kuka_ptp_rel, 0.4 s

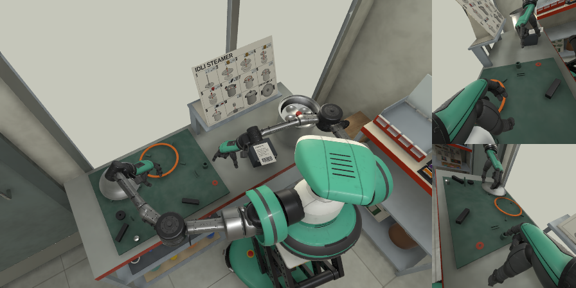R joints 96 10 -92 99 73 -51 48, 392 206 119, -20 16 -97, 62 79 0, 67, tips 15 -9 124, 15 102 125, 6 43 74, -10 40 66, -22 39 60. L joints 95 84 -90 62 131 -89 -70, 420 534 124, -20 -16 -97, -61 79 0, 46, tips 15 -16 124, 24 -77 125, 6 -77 125, -10 -41 66, -21 -39 59. Torso joints 231. Base. Camera -178 455 1252, 51 -18 -84, -34 -94 0

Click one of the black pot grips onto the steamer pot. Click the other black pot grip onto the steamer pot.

R: PTP_REL {A1 -0.06, A2 0.63, A3 0.06, A4 0.44, A5 0.09, A6 0.18, A7 -0.19}
R: GRIP(66.3)
L: PTP_REL {A1 0.21, A2 0.21, A3 0.11, A4 0.90, A5 -0.33, A6 0.25, A7 0.70}
L: GRIP(46.1)
SET_base({forward -18.6, left 78.4, turn_left 6.49})
